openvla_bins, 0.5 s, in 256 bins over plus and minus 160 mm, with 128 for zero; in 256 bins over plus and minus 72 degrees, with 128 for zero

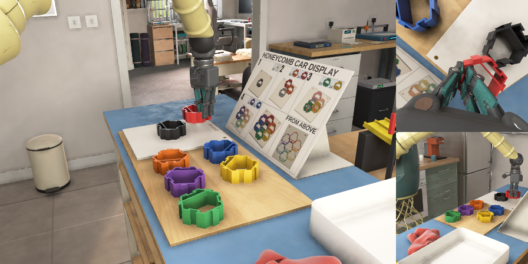R 24 -68 1136, 4 93 36, -76 -21 62, 8. Base. Camera 451, -4 -93 -37

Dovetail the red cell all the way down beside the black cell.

126 128 130 128 127 128 1 128 128 128
